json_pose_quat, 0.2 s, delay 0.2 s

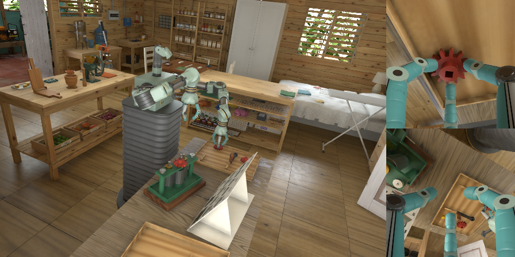R 408 -282 327, 1 0 -100, 7 100 0, 46, tips 0 -31 147, 27 15 147, -27 16 146. L 533 29 39, -1 0 -100, 23 -97 0, 43, tips 0 30 146, 25 -15 146, -26 -15 147. Base. Camera 930 -1540 910, -32 84 -43, 91 40 10
{"right": {"position": [0.408, -0.282, 0.327], "rotation": [0.003, 0.033, 0.999, 0.001], "gripper": 0.046, "thumb": [0.000, -0.031, 0.147], "index": [0.027, 0.015, 0.147], "middle": [-0.027, 0.016, 0.146]}, "left": {"position": [0.533, 0.029, 0.039], "rotation": [0.001, -0.994, -0.114, 0.003], "gripper": 0.043, "thumb": [0.000, 0.030, 0.146], "index": [0.025, -0.015, 0.146], "middle": [-0.026, -0.015, 0.147]}, "base": [0.000, 0.000, 0.000]}

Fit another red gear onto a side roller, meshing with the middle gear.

{"right": {"rotation": [0.004, 0.034, 0.999, 0.001], "index": [0.027, 0.015, 0.146]}, "left": {"position": [0.533, 0.031, 0.039], "rotation": [0.000, -0.993, -0.114, 0.002], "gripper": 0.044, "index": [0.026, -0.015, 0.147]}}
